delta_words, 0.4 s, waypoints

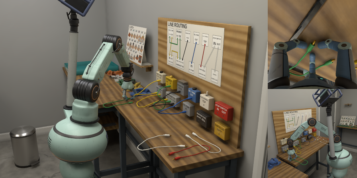R -61 713 2037, 0 100 0, 53 0 -85, 32, tips 0 -24 133, 21 12 133, -21 12 133. Base. Camera 714, -1 29 96, 100 2 0

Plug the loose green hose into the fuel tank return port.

R down 1 tipaway 0 close 7t500507500i495497500m505497500
